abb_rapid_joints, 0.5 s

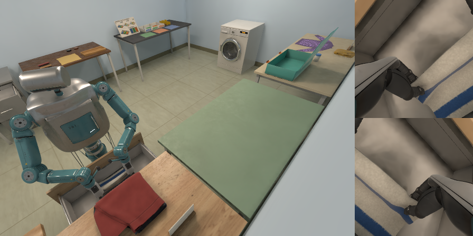R joints 43 22 -58 88 26 -79 51, 469 -115 654, -36 0 -93, 93 1 -36, 8, tips 14 24 126, 22 47 125, 2 47 126. L joints 40 19 -55 87 22 -81 50, 468 101 654, -36 1 -93, -93 0 36, 5, tips 18 -26 125, 22 -46 124, 3 -46 125. Torso joints 241. Base. Camera 1231 -15 1745, -58 46 -67, 67 74 -7
T_ROB_R: MoveAbsJ [42.7,22.5,-58.2,88.0,26.2,-78.6,51.4], vmax, fine, tool0;
T_ROB_R: g_MoveTo 7.9;
T_ROB_R: Set_thumb [13.9,24.5,125.8];
T_ROB_R: Set_index [21.6,47.2,124.7];
T_ROB_R: Set_middle [2.1,47.5,125.6];
T_ROB_L: MoveAbsJ [40.5,18.5,-54.6,86.8,22.3,-81.0,49.8], vmax, fine, tool0;
T_ROB_L: g_MoveTo 5.3;
T_ROB_L: Set_thumb [18.0,-26.0,125.3];
T_ROB_L: Set_index [21.7,-46.4,124.4];
T_ROB_L: Set_middle [2.5,-46.3,125.0];
Set_torso [241.0];
Set_base [0.0,0.0,0.0];

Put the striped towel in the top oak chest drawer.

T_ROB_R: MoveAbsJ [46.4,17.1,-57.7,72.7,29.9,-73.9,44.9], vmax, fine, tool0;
T_ROB_R: g_MoveTo 0.4;
T_ROB_R: Set_thumb [18.5,63.0,111.3];
T_ROB_R: Set_index [18.8,28.5,114.6];
T_ROB_R: Set_middle [5.5,37.0,119.9];
T_ROB_L: MoveAbsJ [44.5,13.4,-53.7,71.3,25.8,-75.5,44.1], vmax, fine, tool0;
T_ROB_L: g_MoveTo 0.5;
T_ROB_L: Set_thumb [18.6,-60.9,112.0];
T_ROB_L: Set_index [18.7,-29.2,116.0];
T_ROB_L: Set_middle [5.2,-37.4,120.4];
Set_base [0.0,0.2,0.0];
